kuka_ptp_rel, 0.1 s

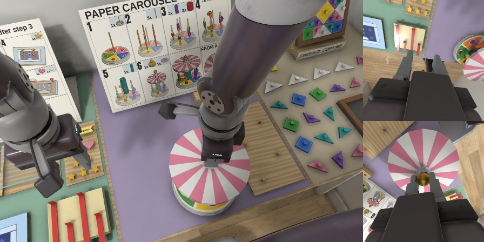R joints -33 28 41 100 1 11 145, 333 -14 984, 0 0 -100, -92 38 0, 27. L joints 11 27 28 111 0 14 -11, 376 252 1030, -1 0 -100, 0 -100 0, 46. Torso joints 880. Base. Camera 149 109 1469, 49 -16 -86, -31 -95 0

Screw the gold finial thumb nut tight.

R: PTP_REL {A1 -0.06, A2 0.10, A3 -0.09, A4 -0.09, A5 -0.57, A6 0.22, A7 0.83}
R: GRIP(42.4)
